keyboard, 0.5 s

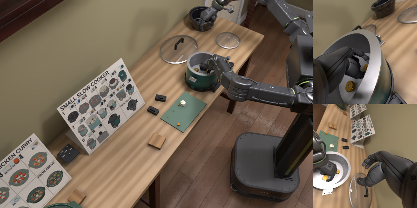R 259 1080 1319, 1 100 -1, -95 0 -32, 35, tips 13 15 104, 20 63 105, 5 63 105, -8 34 55, -18 33 50. L 294 1333 1249, 16 98 11, 62 -2 -78, 6, tips -3 -26 104, 27 -52 105, 5 -37 59, -8 -34 53, -18 -34 47. Base. Camera 1399, 0 80 60, 100 0 0

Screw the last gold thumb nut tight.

L> z9 thumb 18 4 -1 index -16 -3 0
